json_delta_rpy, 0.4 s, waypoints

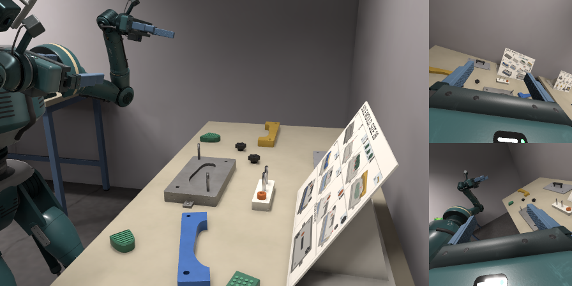R 413 -116 375, 2 99 -11, 96 -5 -26, 110. L 344 385 417, 98 -8 -16, -5 -98 20, 110. Base. Camera 957 -749 484, -34 88 -33, 93 36 -2

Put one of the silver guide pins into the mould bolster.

{"left": {"position": {"x": 4.2, "y": -2.5, "z": -2.6}, "rotation": {"roll": 1.1, "pitch": 1.7, "yaw": -1.5}}}
